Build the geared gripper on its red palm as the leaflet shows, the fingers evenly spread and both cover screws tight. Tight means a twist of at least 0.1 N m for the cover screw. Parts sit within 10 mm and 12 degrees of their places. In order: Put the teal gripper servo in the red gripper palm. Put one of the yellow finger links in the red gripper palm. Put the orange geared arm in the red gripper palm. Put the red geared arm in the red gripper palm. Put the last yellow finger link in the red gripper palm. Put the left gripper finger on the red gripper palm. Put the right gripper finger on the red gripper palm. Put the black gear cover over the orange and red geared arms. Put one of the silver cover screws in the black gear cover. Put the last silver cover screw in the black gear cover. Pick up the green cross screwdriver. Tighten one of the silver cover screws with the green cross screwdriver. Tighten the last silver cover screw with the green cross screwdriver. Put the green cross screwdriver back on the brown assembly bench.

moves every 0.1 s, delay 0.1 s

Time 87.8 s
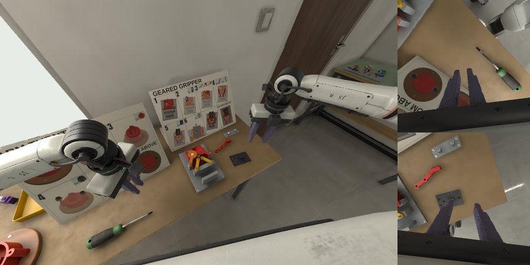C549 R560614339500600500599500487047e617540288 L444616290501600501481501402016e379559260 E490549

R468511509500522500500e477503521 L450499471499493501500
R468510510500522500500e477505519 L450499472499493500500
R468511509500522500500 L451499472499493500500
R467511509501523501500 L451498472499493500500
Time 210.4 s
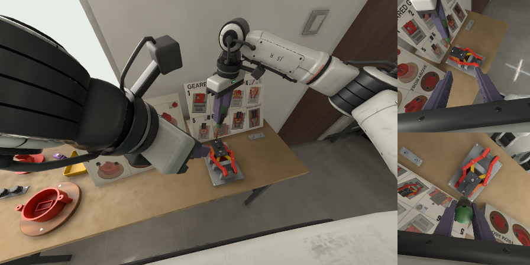C549 R521589348500600500433500425033e584537310 L498565299539581544575499434052e399525283 E490549

R501501499500451500500
R500502500500459500500
R500504500500478500500
R500506500500500500500
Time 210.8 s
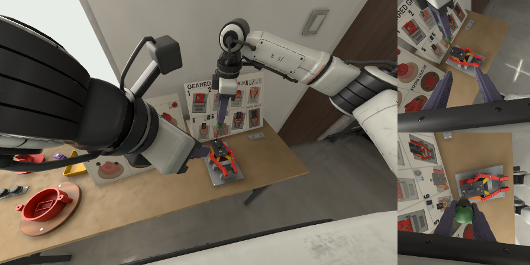C549 R521589348500600500494500400033e584537310 L498565299539581544575499434052e399525283 E490549

R499506500500522501500
R499505500500538501500e501499500
R499505501499546501500
R499505501499548501500
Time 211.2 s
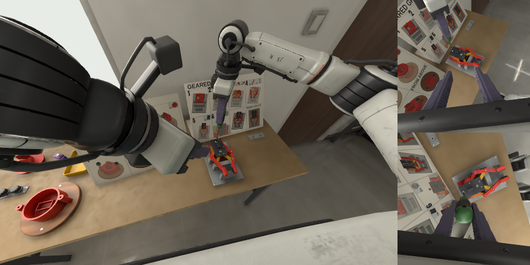C549 R521590348500600501457501410033e584537310 L498565299539581544575500434052e399525284 E490549

R499505500500549501500
R499505500500549501500
R500505501500549501500
R499505501500548501500
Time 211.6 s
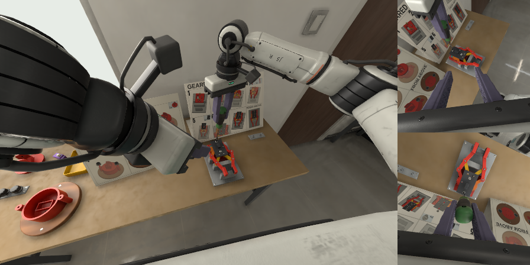C549 R521590348500600500407501462033e584537310 L498565299539581544575500434052e399525284 E490549

R499505501500545501500
R500505501500538501500
R500505501500523501500
R500505501500509501500
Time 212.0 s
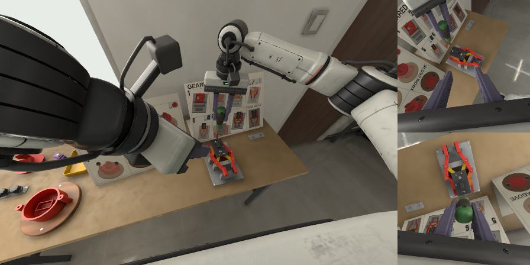C549 R521590348501600500402501520033e584537311 L498565299539581544575500434052e399525284 E490549

hold
hold
R500496500
R499488498500503501500
R495478488498506503500e504484499 Le500499500
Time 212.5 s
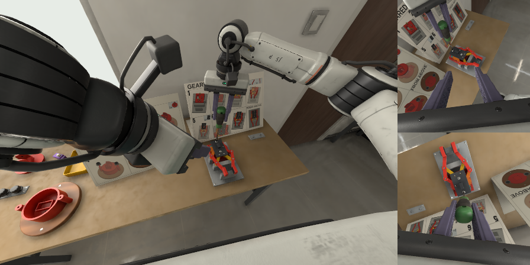C549 R521589348501600500403501523033e584537310 L498565299539581544575499434052e399525283 E490549

R490469472495510504500e505477498
R485474455492516505500e509480496
R483492446489519505500e512493495
R483496445487520505500
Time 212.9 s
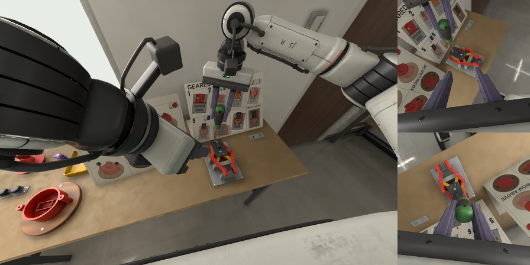C549 R517581337494600495408497538033e587531310 L498565300539581544575500434052e399525284 E490549

R484495448487518505500
R487496459490514503500
R491498472492510502500
R496500486
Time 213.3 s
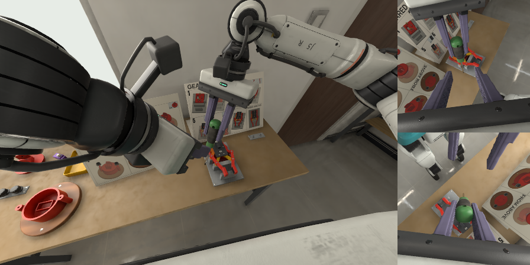C549 R510578315484597482421498561033e590531308 L498565299539581544575499434052e399525283 E490549

hold
hold
hold
L504508504500500500494
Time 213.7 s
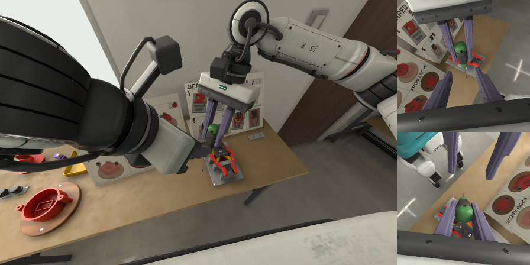C549 R508578312482596479424500565033e591532307 L498565299539581544575499434052e399525283 E490549

L508517509
R500500500 L512525514
L514530517
L514531516
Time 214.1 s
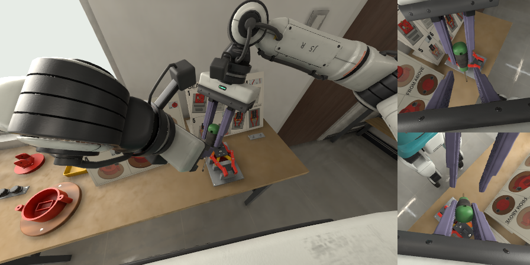C549 R508578312482596479424500564033e591532307 L502574304539581544575499434046e402529285 E490549

L513527514
L510520511
L506513508
L503507504
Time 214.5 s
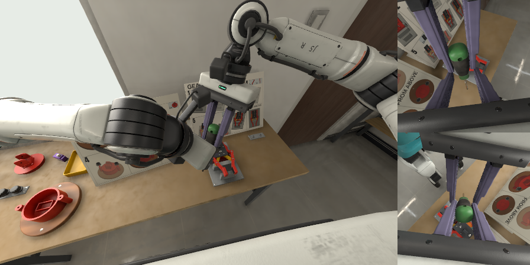C549 R508578312482596479424500564033e591532307 L507584310539581544575500434046e406537288 E490549

hold
hold
L500499500500500500460
L500500500500500500460
L500500500500500500460
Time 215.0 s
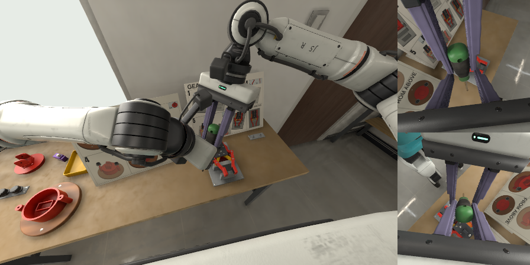C549 R508578312482596479424500564033e591532307 L507585310539581544575499434046e407538288 E490549

L500500499500500500466
hold
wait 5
R500500500500500500519
hold
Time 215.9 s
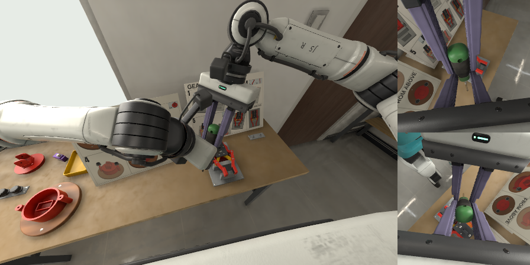C549 R508578311482596479423500564033e591532307 L507585310539581544575499434028e407538288 E490549

hold
hold
hold
hold
R501491502
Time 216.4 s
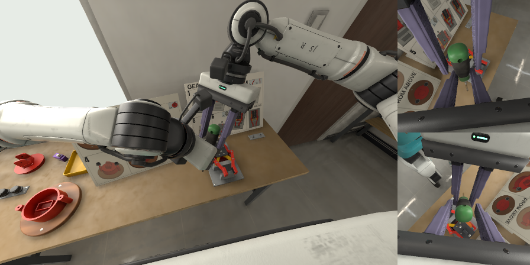C549 R508578312482596479424500564052e591532307 L508585310539581544575499434028e407538288 E490549

R503480505
R506468507
R509460509 L499500500500499499500
R519462511501500499500e505475494 L493502498497494496500
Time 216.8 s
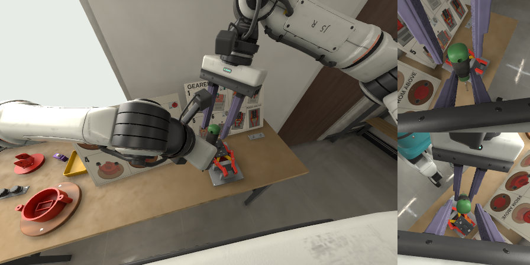C549 R510567314482596479424500564052e590528307 L507585310539581544576499435028e407538288 E490549

R530470512503500497500e517473487 L486506495493489493500
R542483511505500496500e527478481 L478509492488482489500
R550495511506500496500e533487477 L472512489484477485500
R552500510506500495500e533491475 L469514488482474484500
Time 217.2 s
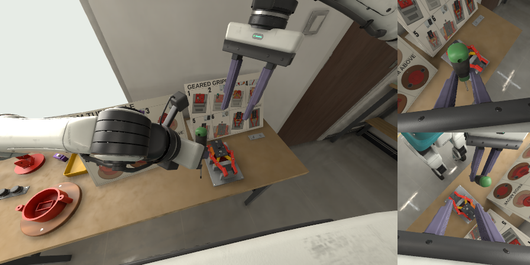C549 R526557319486598484424500565052e597518302 L500589308541581541586480454028e400543284 E490549

R552501510506500495500e530497476 L467514488481473484500
R552501511506500495500e528503477 L466514487480472484500
R552501511505500495500e525500476 L466514487480472485500
R549500510505500495500e522501477 L467514488479472486500
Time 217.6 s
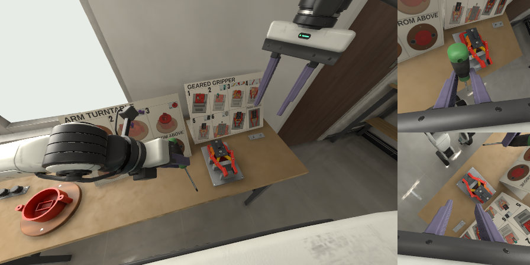C549 R549557323493600493424499565052e611516290 L485595302545582535587451503028e383552269 E490549

R544500509505500495500e518505481 L467514488479472487500
R533500507504500496500 L466514488479472487500
R522500504503500497500 L466514487479472487500
R510500502 L466514487478472488500
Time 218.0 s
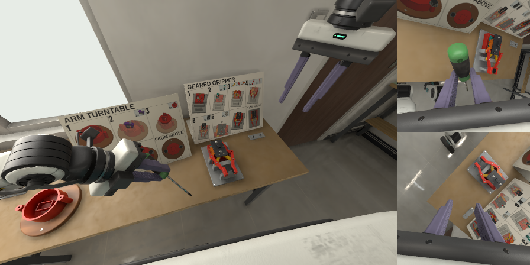C549 R566557326498600499424499564052e619518282 L470601297548583528563445555028e371554249 E490549

L466514488478472489500
L467514488478472489500
R500500500 L467514487478473490500
L466515488477473490500
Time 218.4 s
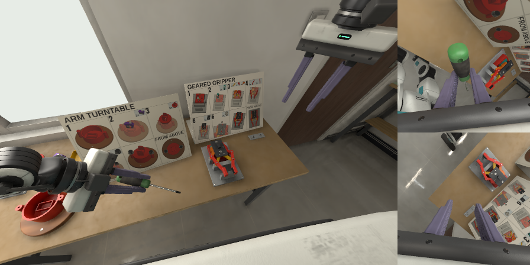C549 R568557327499600500424499564052e620519281 L455607292552583521522463590028e364549229 E490549

L468517488477473491500
L474525490480476493500
L483534493484481495500
L494539497490490497500
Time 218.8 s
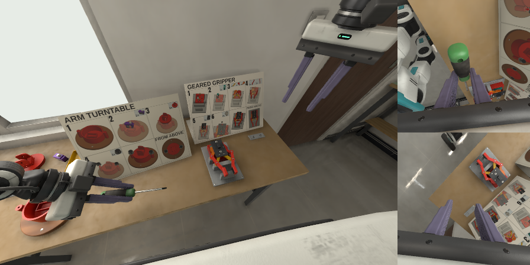C549 R568557327499600500424499564052e620519281 L442617287556582515482494598028e362544218 E490549

L503539500497497499500
L506532501
L505522501e502509509
L502511501e500501506
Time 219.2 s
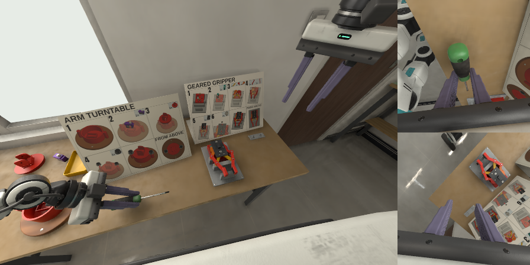C549 R568557327500600500424500564052e620519281 L443633287556581514476500597028e363550221 E490549

Le500500502
hold
hold
hold
hold
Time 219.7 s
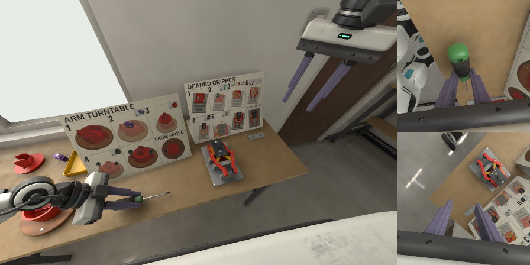C549 R568557327500600500424500564052e620518281 L443634287556582514476500597028e363550223 E490549

L500507500
L500513500
L500513500
L500509500
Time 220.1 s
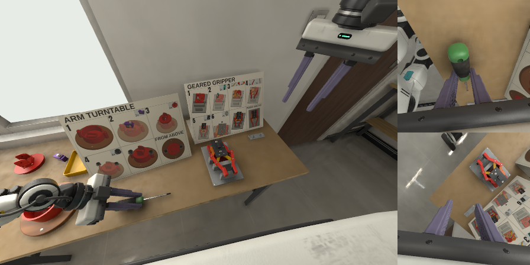C549 R568557327500600500424500564052e620518281 L443638287556582514476500597028e364552223 E490549

L500504499
L500501500500499500520
hold
hold
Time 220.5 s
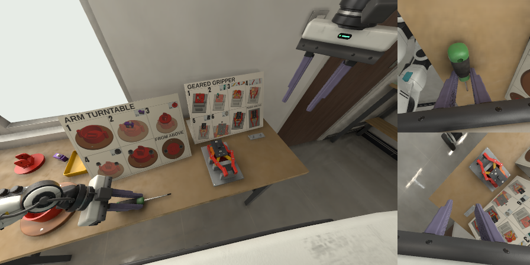C549 R568557327500600500424499564052e620518281 L443640287556581514475500597028e364553224 E490549

hold
hold
hold
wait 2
L496491499
